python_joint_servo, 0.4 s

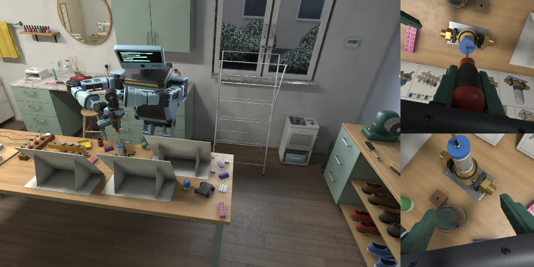R joints 117 47 -107 121 -107 45 -155, 478 -101 166, 32 47 -82, 82 -57 -1, 90. L joints 120 4 -84 66 95 -100 -115, 546 -8 292, 1 0 -100, -5 100 0, 29. Torso joints 450. Base. Camera 1727 797 1057, -84 -18 -52, -23 97 3
right.servo_j([2.046, 0.827, -1.860, 2.107, -1.865, 0.780, -2.702])
right.gripper.move(0.090)
left.servo_j([2.102, 0.071, -1.461, 1.144, 1.660, -1.742, -2.001])
left.gripper.move(0.029)
torso.move(0.450)
base.move(0.000, 0.000, 0.000)

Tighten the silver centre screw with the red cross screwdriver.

right.servo_j([2.042, 0.826, -1.862, 2.104, -1.866, 0.777, -2.703])
left.servo_j([2.098, 0.075, -1.473, 1.150, 1.668, -1.729, -2.132])
left.gripper.move(0.000)
torso.move(0.451)
